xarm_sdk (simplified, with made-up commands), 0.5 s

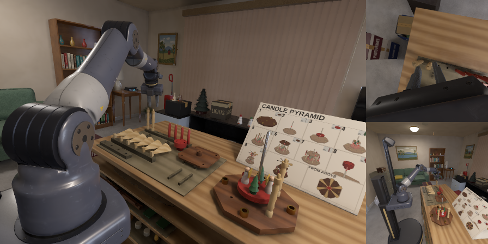R 666 366 1062, 30 17 -94, 50 -87 0, 31. Base. Camera -52 -377 1287, 77 57 -30, 61 -79 7
arm.set_servo_cartesian([665.7, 366.2, 1061.5, 179.9, -20.1, 30.0])
arm.set_gripper_position(239)
base.move(0.0, 0.0, 0.0)

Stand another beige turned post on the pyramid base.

arm.set_servo_cartesian([665.3, 365.0, 1046.5, 179.9, -20.0, 29.9])
base.move(0.1, 0.2, 0.0)
